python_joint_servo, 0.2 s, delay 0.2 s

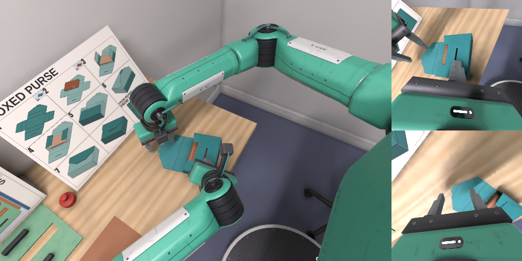R joints 76 30 -82 100 -108 92 -82, 595 -105 42, 10 -3 -99, -49 -87 -2, 64. L joints 73 18 -101 127 -159 68 40, 432 -114 51, 51 -56 -66, -86 -28 -42, 0. Torso joints 616. Base. Camera 275 134 645, 34 -46 -82, -85 -52 -6
right.servo_j([1.320, 0.528, -1.437, 1.737, -1.887, 1.601, -1.437])
right.gripper.move(0.064)
left.servo_j([1.282, 0.311, -1.754, 2.219, -2.768, 1.196, 0.695])
left.gripper.move(0.000)
torso.move(0.616)
base.move(0.000, 0.000, 0.000)

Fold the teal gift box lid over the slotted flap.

right.servo_j([1.296, 0.524, -1.411, 1.721, -1.860, 1.634, -1.199])
left.servo_j([1.282, 0.310, -1.755, 2.217, -2.766, 1.196, 0.694])
left.gripper.move(0.001)
